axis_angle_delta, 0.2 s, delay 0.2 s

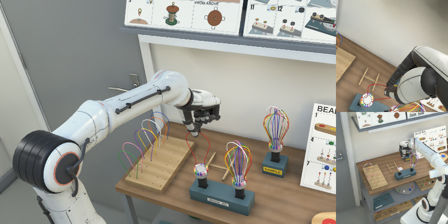R 539 -182 287, 3 0 -100, 91 -42 2, 0, tips 21 57 177, 23 78 179, 9 62 101, -14 58 90, -30 56 81. Base. Camera -477 -362 1098, 79 21 -57, 15 -98 -14

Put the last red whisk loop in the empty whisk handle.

position: 0.0 -0.1 -0.9; rotation: -0.13 -0.91 0.40 1.2; thumb: 0.1 0.4 -0.1; index: 0.1 -0.4 -0.1; middle: 0.0 0.0 0.1; ring: 0.0 0.0 0.1; little: 0.0 0.0 0.0
base: 0.0 0.0 0.0
